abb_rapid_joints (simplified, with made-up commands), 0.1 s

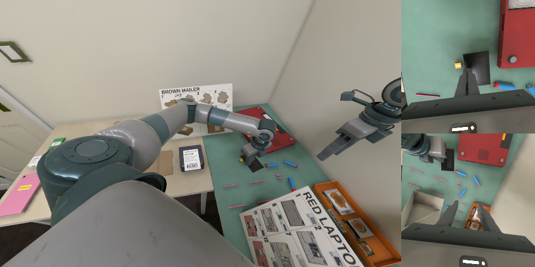R joints 105 30 -104 98 -78 82 6, 619 -136 243, 0 0 -100, 87 -50 0, 60. L joints 64 27 -81 103 -114 92 139, 551 86 14, 0 0 -100, 90 -43 0, 3. Torso joints 736. Base. Head 40 49. Camera 116 50 658, 50 43 -75, 64 -76 0
T_ROB_R: MoveAbsJ [105.0,30.0,-103.9,98.1,-78.4,82.2,5.6], v10, fine, tool0;
T_ROB_R: g_MoveTo 59.7;
T_ROB_L: MoveAbsJ [63.5,26.6,-81.4,103.5,-114.1,91.7,139.2], v10, fine, tool0;
T_ROB_L: g_MoveTo 2.8;
Set_torso [736.0];
Set_base [0.0,0.0,0.0];
Set_head [40.1,48.6];

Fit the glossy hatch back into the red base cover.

T_ROB_L: MoveAbsJ [63.9,26.8,-81.2,103.9,-113.7,92.1,139.4], v20, fine, tool0;
T_ROB_L: g_MoveTo 0.0;
Set_base [0.1,0.0,0.0];
